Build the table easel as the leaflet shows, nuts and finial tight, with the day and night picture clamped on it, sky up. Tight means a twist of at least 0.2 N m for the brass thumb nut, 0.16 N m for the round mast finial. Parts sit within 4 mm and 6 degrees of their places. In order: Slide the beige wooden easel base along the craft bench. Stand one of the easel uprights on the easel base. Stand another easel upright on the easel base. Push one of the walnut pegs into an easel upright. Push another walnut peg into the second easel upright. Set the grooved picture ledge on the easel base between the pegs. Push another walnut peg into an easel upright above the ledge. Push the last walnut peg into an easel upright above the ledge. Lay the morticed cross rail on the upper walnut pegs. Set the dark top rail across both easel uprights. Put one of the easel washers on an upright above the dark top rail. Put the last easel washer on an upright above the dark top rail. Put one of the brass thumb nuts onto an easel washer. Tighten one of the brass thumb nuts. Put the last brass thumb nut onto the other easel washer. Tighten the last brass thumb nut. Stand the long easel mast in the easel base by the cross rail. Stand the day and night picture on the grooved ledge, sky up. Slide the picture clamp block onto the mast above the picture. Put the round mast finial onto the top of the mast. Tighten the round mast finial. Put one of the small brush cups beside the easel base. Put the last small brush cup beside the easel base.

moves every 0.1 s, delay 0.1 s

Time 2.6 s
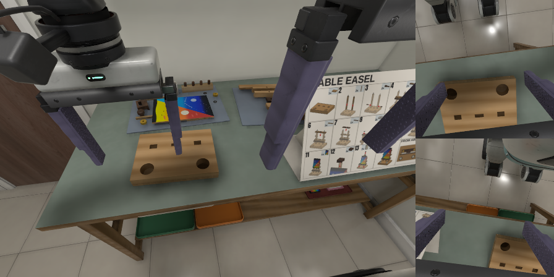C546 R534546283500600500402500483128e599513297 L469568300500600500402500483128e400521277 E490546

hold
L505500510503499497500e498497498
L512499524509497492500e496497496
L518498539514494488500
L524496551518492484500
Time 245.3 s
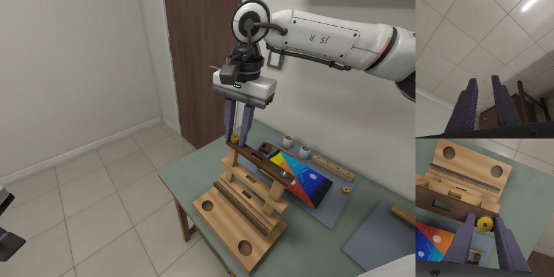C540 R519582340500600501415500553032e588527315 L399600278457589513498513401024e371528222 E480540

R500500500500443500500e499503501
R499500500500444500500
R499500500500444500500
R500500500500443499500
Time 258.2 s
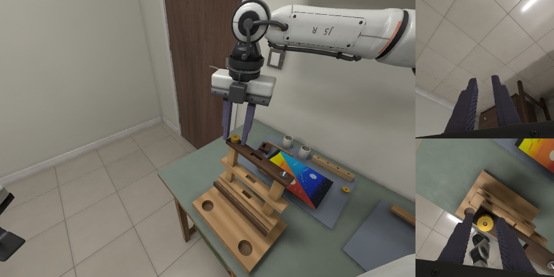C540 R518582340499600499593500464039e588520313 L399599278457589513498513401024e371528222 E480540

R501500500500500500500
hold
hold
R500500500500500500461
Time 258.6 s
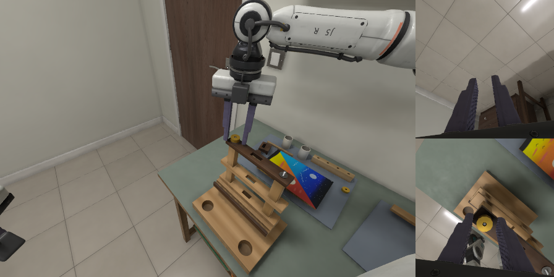C540 R519582340499600500595501468039e589521313 L399599278457589513498513401024e371528222 E480540

hold
hold
hold
hold
hold
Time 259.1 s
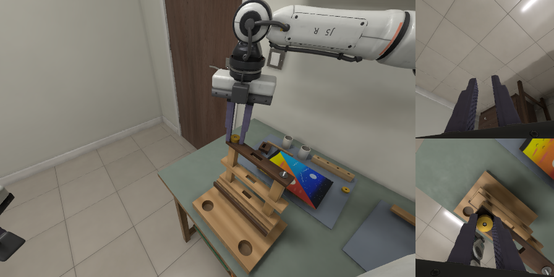C540 R518582340499600500595501468025e589521313 L399599278457589513498513401024e371528222 E480540

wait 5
R500500500500504500500
R500500500500510500500
R500500500500514500500
R500500500500515500500
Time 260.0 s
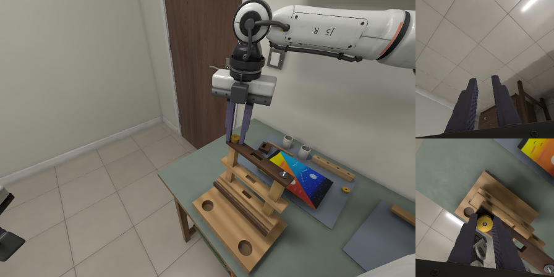C540 R518582340499600500592501461025e589521313 L399599278457589513498513401024e371528222 E480540

R500500500500515500500
R500500500500515500500
R500500500500515500500
R500500500500498500500
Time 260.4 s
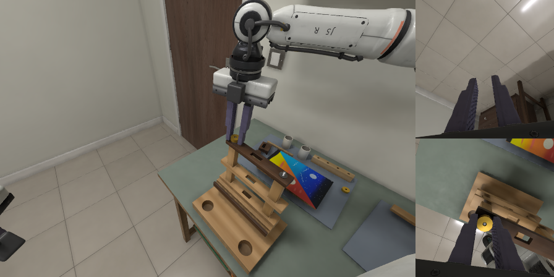C540 R518582340499600500581501442024e589520313 L399599278457589513498513401024e371528222 E480540

hold
hold
hold
hold
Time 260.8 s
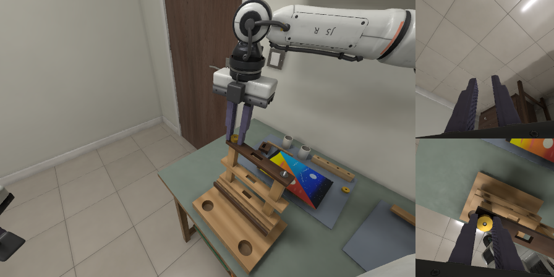C540 R518582340499600500582501443023e589520313 L399599278457589513498513401024e371528222 E480540

R500500500500500500515
hold
hold
hold
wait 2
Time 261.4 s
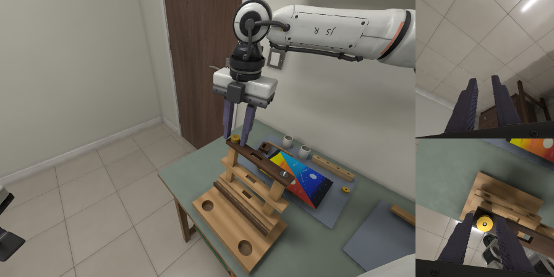C540 R518582340499600500582501443038e589520313 L399599278457589513498513401024e371528222 E480540

hold
R500500500500499500500
R500500500500498500500
hold
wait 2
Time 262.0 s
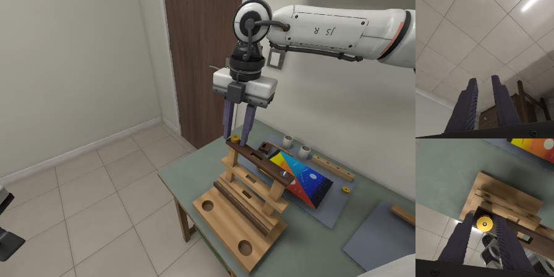C540 R518582340499600500583501445038e589520313 L399599278457589513498513401024e371528222 E480540

R499500500
hold
hold
hold
R500500500500500500462
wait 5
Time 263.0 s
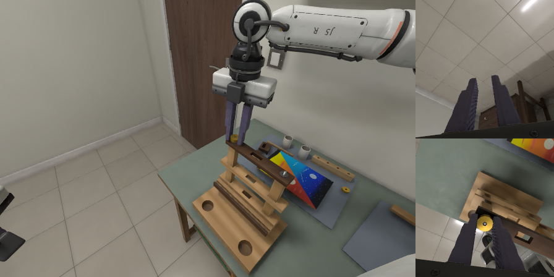C540 R518582340499600500583501445024e589520313 L399599278457589513498513401024e371528222 E480540

hold
hold
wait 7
R500500500500502500500
R500500500500505500500
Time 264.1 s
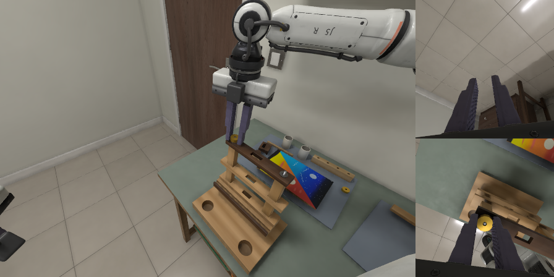C540 R518582340499600500583501445023e589520313 L399599278457589513498513401024e371528222 E480540

R500500500500508500500
R500500500500510500500
R500500500500497500500
hold
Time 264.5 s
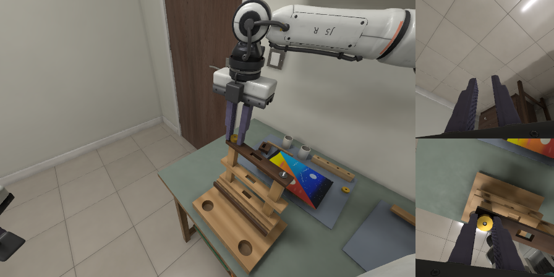C540 R518582340499600500578501437024e589520313 L399599278457589513498513401024e371528222 E480540

hold
hold
hold
R500500500500500500515
hold
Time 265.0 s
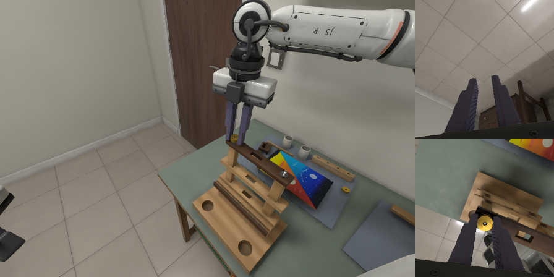C540 R518582340499600500582501442023e589521313 L399599278457589513498513401024e371528222 E480540

hold
hold
hold
hold
R500488500 L511508496499500496500
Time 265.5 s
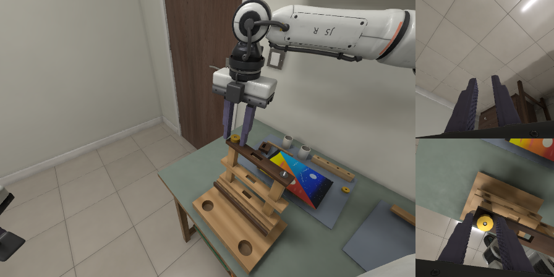C540 R518582340499600500582501442038e589521313 L399599278457589513498513401024e371528222 E480540

R500476500 L524518491498500492500
R500469500 L536526487497500489500
R503471501500501500504 L543531485496500487500
R514482507499506499500 L547533484495500485500
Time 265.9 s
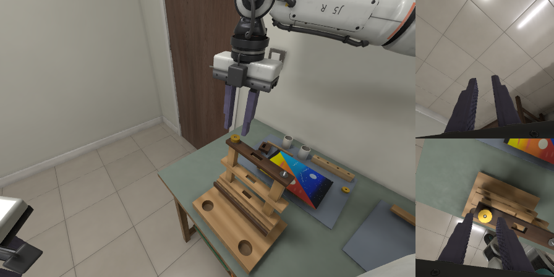C540 R518572341499600500581501442038e588518313 L411608274469595509499510400024e371530225 E480540

R528497513498512497500 L547533483495500484500
R539515517498516496500 L546531484496500485500e502514512
R545528518498517497504 L543529485496500486500e504514513
R548534517498517498500e527518491 L533522489497500489500
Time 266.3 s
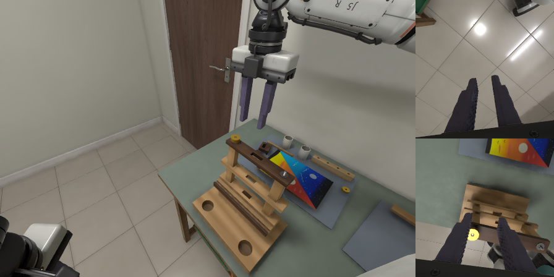C540 R532573346502600497569496428042e592518311 L431622267490599503501503400024e373537231 E480540

R549533515497516499500e527517489 L522515492498500492500
R548531513497514501500e526518488 L511507496
R549532512497513502500e524518487 L503502499
R549532512496513502503
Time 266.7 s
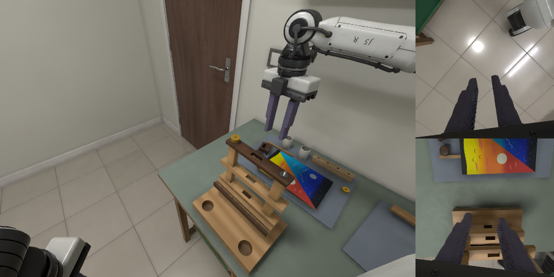C540 R553588353501600492550492414042e604526306 L439628264499600500501500400024e374541235 E480540

R549531512497512502500
R549531511497512502494
R550531511497513502500
R550531509497513502500
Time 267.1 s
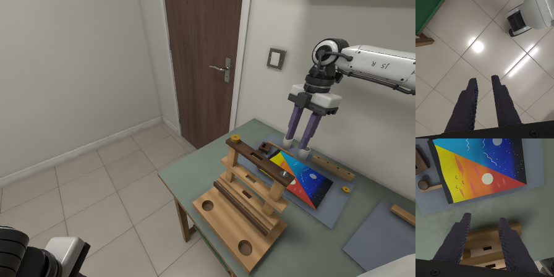C540 R575601358495599486533489406043e612534301 L439628264500600500501500400024e373541234 E480540

R550531507498513501500
R551530504500514500500
R552528500501515499500
R553527493502516497500
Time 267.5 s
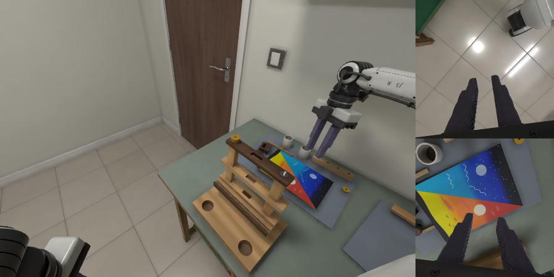C540 R598615360490598485513486402039e616539297 L439628264500600500501500400024e373541234 E480540

R553526488504517496500
R552524482505518494500
R551522477506519493500
R546525478506517493500
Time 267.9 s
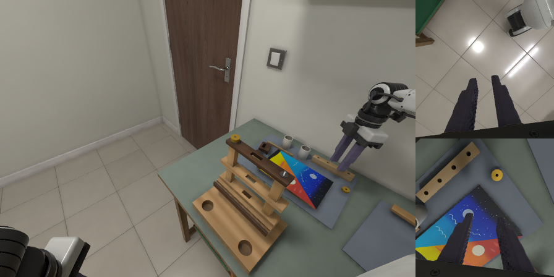C540 R621626354493600493485492401039e624544287 L439628264500600500501500400024e373541234 E480540

R538529481505514494500
R523528489503508496500
R510524495501503498500
R502514499
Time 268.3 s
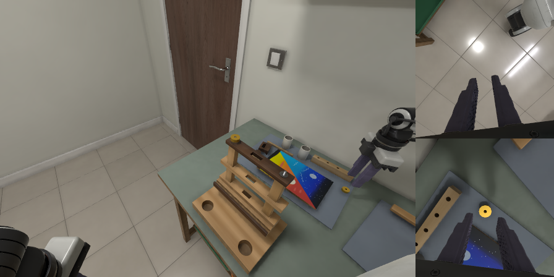C540 R635638347500600500468500405039e630546276 L439628264500600500501500400024e373541234 E480540

hold
hold
hold
hold
R499509500
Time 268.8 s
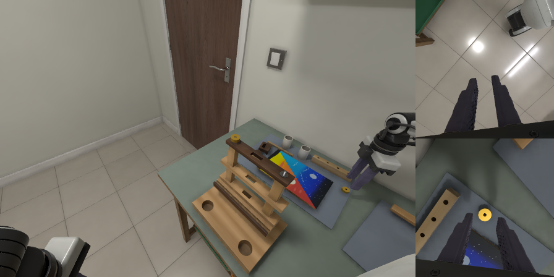C540 R635640347500600500468500405039e629546277 L439628264500600500501500400024e373541234 E480540

R498519500501501500500
R499522500
R499520500
R500517500
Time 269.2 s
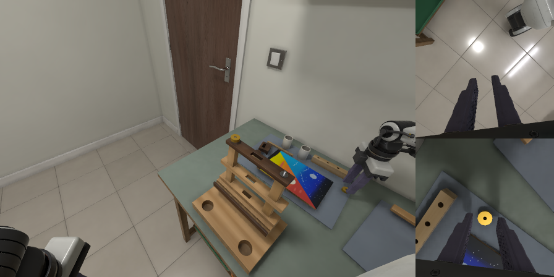C540 R634648347500600500467500406039e628547279 L439628264500600500501500400024e373541234 E480540

R500514500
R500509500
hold
hold
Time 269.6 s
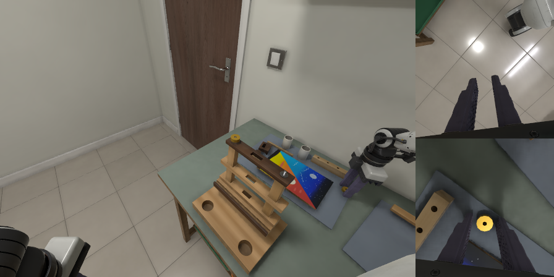C540 R634653347500600500467501406039e627548282 L439628264500600500501500400024e373541234 E480540

R500499500500500501461
hold
hold
hold
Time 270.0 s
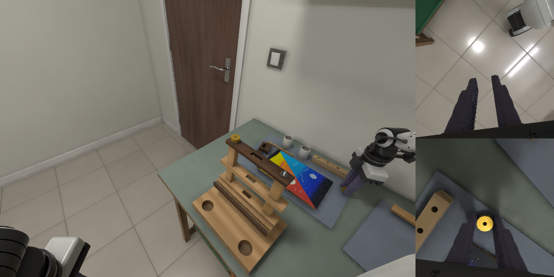C540 R634653347499600500467500406024e627548282 L439628264500600500501500400024e373541234 E480540

hold
hold
R500489500
R500477500
R498467501500499500500
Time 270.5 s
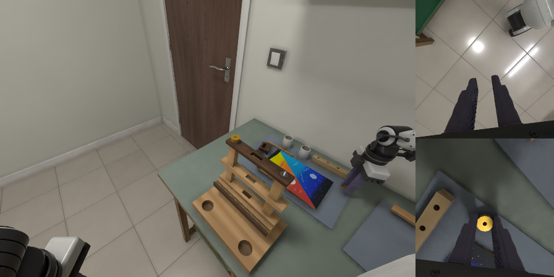C540 R634650347500600501467500405023e627547281 L439628264500600500501500400024e373541234 E480540

R494463504500495500500
R481466512500484500500
R468473520500473501500
R460479525501466501500
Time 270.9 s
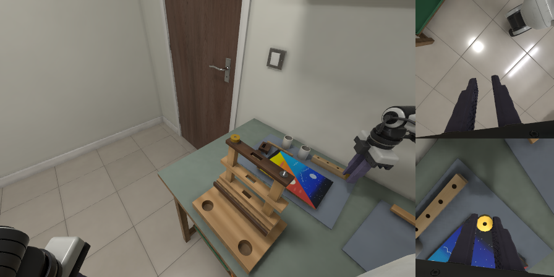C540 R628635351499600501484501401023e629546277 L439628264500600500501500400024e373541235 E480540

R456483527502464501500
R455484526502463501500e486493524 Le500500499
R455484524502463501500e484492524
R455483522502463501500e484493523
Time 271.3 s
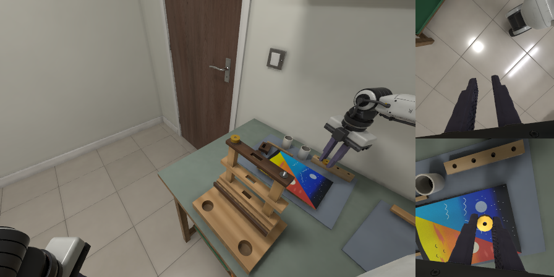C540 R609627362497600502539503408023e624545287 L439628264500600500501500400024e373541234 E480540

R454483519502463501500e484494521
R453482517503463501500e483493522
R452482515503463501500
R452482513503463501500
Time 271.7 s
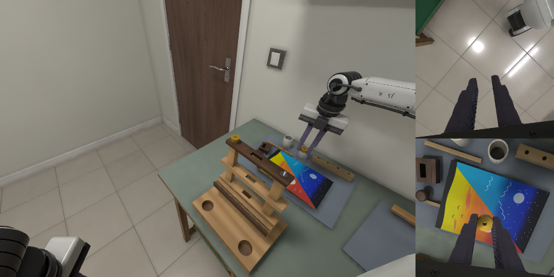C540 R589619370495600503582506443023e617541296 L439628264500600500501500400024e373541234 E480540

R452483510503463501500
R451483507502462500500
R451482506503462500500
R451482504503462500500
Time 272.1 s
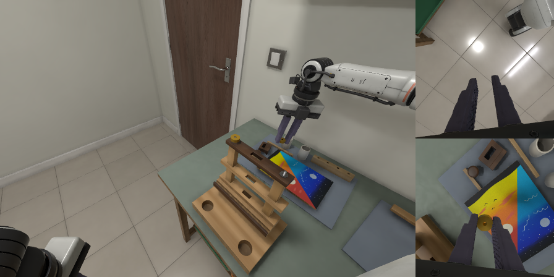C540 R567611374492600503600508498023e608538305 L439628264500600500501500400024e373541234 E480540

R452482501503462500500
R452482498503462500500e477489514
R452482496503462500500
R452482494503462500500
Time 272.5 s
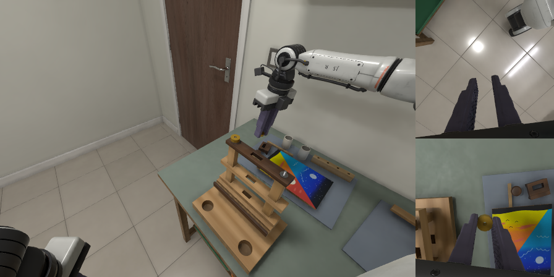C540 R546604374491600503584506554023e598535312 L439628264500600500501500400024e373541234 E480540

R453483492503461500500
R454483490503461500500
R455483487503461500500
R455483485503461500500
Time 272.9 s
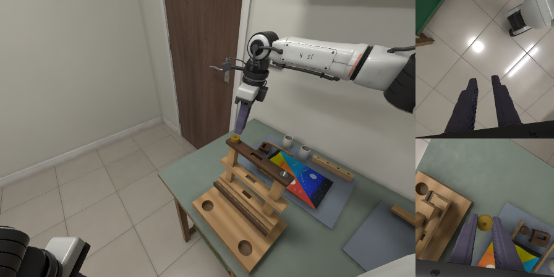C540 R525596370490599502539502592023e588532317 L439628264500600500501500400024e373541234 E480540

R456483483503461500500
R457484481503461499500
R458484479503461499500e473490504
R460485477503461499500e473489503
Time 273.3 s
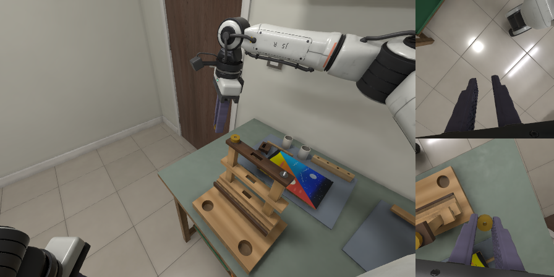C540 R506589362491600501480497598023e576529320 L439628264500600500501500400024e373541234 E480540

R461485475503461499500
R462486473502460500500
R463486472502460500500
R465487470503460499500
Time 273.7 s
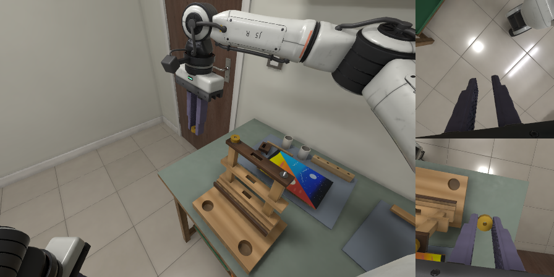C540 R489582351492600500428494569023e564525321 L439628264500600500501500400024e373541234 E480540

R467487469503460499500
R469488467502460499500
R470489466502460499500
R472490464502460498500
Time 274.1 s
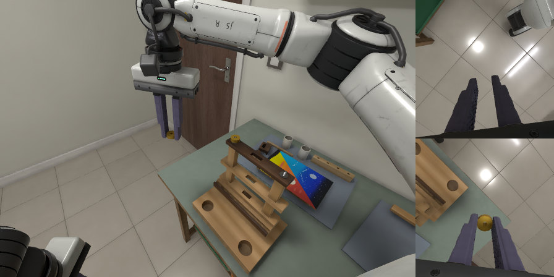C540 R474577337494600499401494514023e552523320 L439628264500600500501500400024e373541234 E480540

R473489463502460498500
R475490463501459499500e474493492
R477491462501459499500
R478492462501461498500
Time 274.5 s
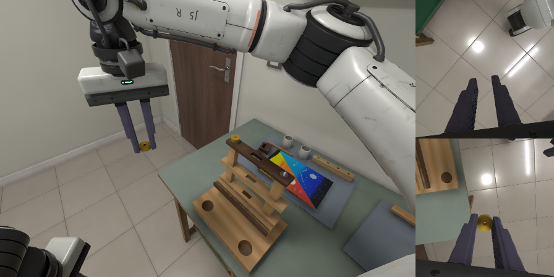C540 R463572321497600499412497453023e540520317 L439628264500600500501500400024e373541234 E480540

R480492464501463498500
R484494471501470499500
R490496480501480500500
R495498491500490500500
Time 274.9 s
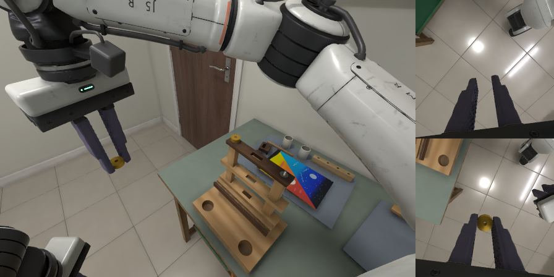C540 R455569306500600500445500416023e529518313 L439628264500600500501500400024e373541234 E480540

hold
R500500500
R501500500500500500500
hold
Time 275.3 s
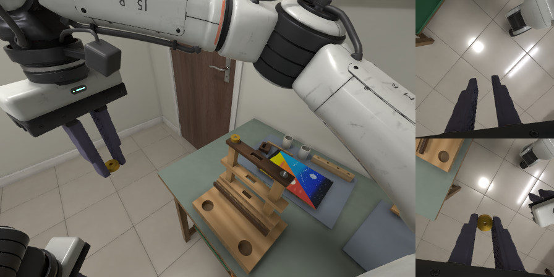C540 R454569305500600500450500413023e527518312 L439628264500600500501500400024e373541234 E480540

B500500495
B500500485
B500500474
B500500464
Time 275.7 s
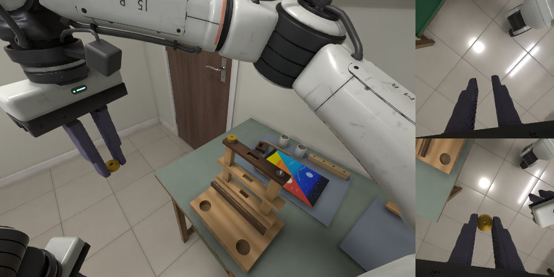C540 R454569305500600500450500413023e526518313 L439628264500600500501500400024e373541233 E480540

L501500501 B500500455
B500500447
R501500501 B500500440
B500500434
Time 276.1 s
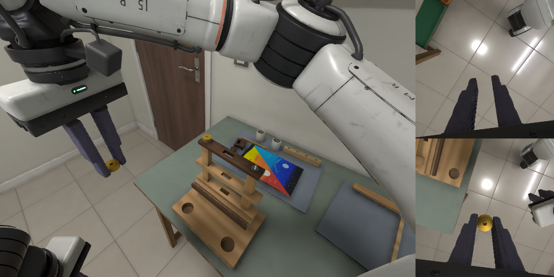C540 R454569305500600500450500413023e525518313 L440628264500600500501500400024e373541232 E480540

B500500428
L500500500500501500500 B500500425
B500500423
B500500422
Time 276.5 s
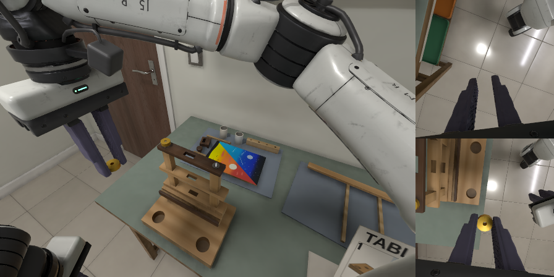C540 R454569305499600500450500413023e525518313 L440628264500600500500500400024e373541231 E480540

B500500422
B500500424
B500500428
B500500433
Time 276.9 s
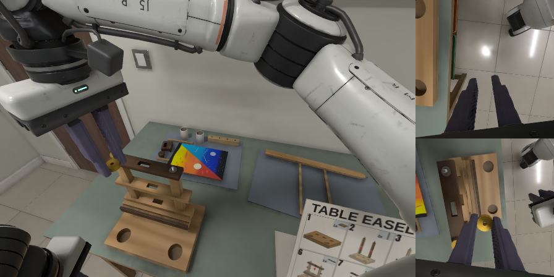C540 R454569305499600500450500413023e525518313 L440628264500600500500500400024e373541231 E480540

B500500439
B500500447
B500500455
B500500464
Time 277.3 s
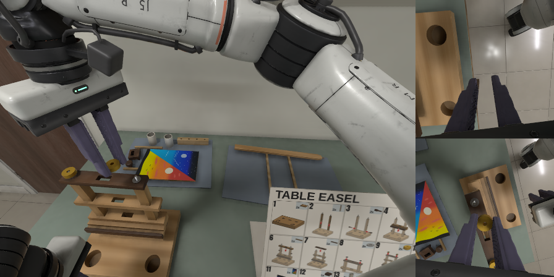C540 R454569305499600500450500413023e526518313 L439628264500600500500500400024e373541232 E480540

R499499499 B500500474
L500500499 B500500484
R499500499 L499500499500499499500
hold
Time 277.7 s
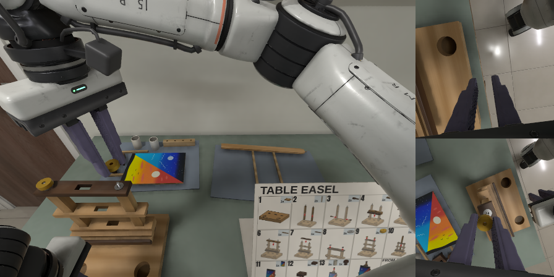C540 R454569305500600500450500413023e527518312 L440628264500600500500500400024e373541234 E480540

L500500500500500500500
hold
L500500500
hold
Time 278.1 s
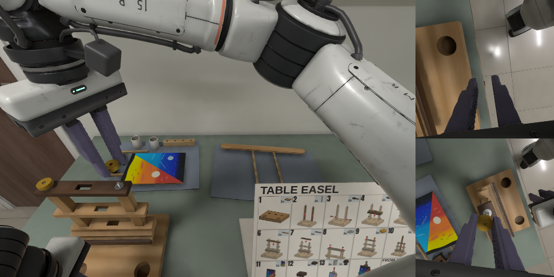C540 R454569305500600500450500413023e527518312 L439628264500600500501500400024e373541234 E480540

hold
R500501500
R498508499500499500500
R496515498
R497517498500499500500
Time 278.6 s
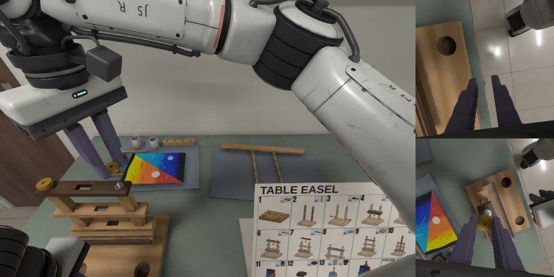C540 R453571305500600500451500413023e527519313 L439628264500600500500500400024e373541234 E480540

R499515499
R500508500
hold
R500500500
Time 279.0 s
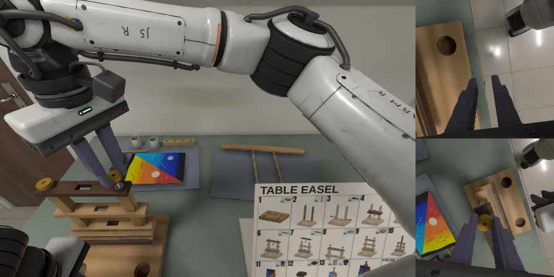C540 R453576304500600500451500413023e527522313 L439628264500600500500500400024e373541234 E480540

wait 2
R500501499
R499503498
R499504499
R500505500
R500505500
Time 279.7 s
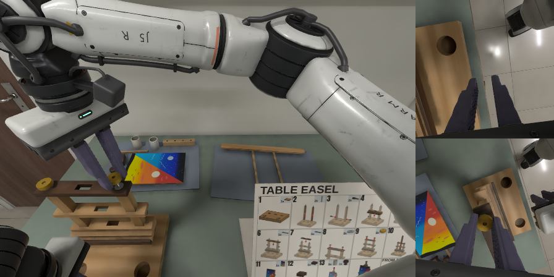C540 R453578304500600500451500413023e526522313 L439628264500600500501500400024e373541234 E480540

R500505500
R500505500
R500505500
R500505500
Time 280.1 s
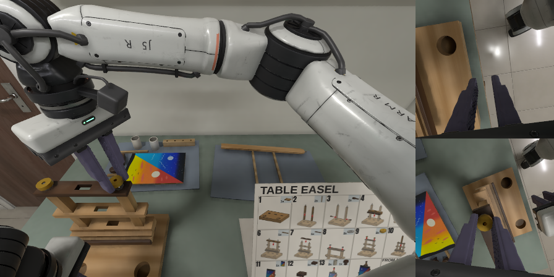C540 R453580304500600500451500413023e527524314 L439628264500600500500500400024e373541234 E480540

R500505500
R500503500
R500500500
hold
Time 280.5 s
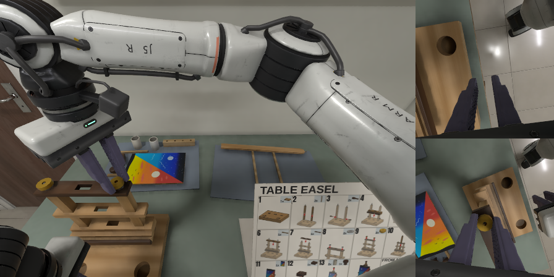C540 R453581304500600500451500413023e527524314 L439628264500600500500500400024e373541234 E480540

hold
hold
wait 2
R500500500500524500500
R500500500500549500500
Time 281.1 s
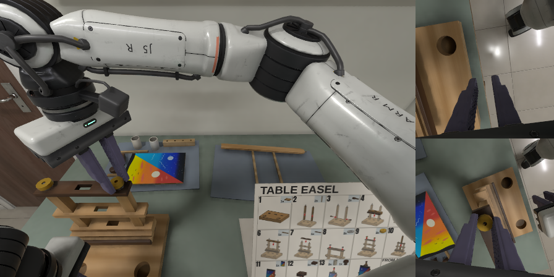C540 R453581304500600500447500415023e527524314 L439628264500600500500500400024e373541234 E480540

R500500500500557500500
R500500500499557500500
R500500500499558500500
R500500499499558500500
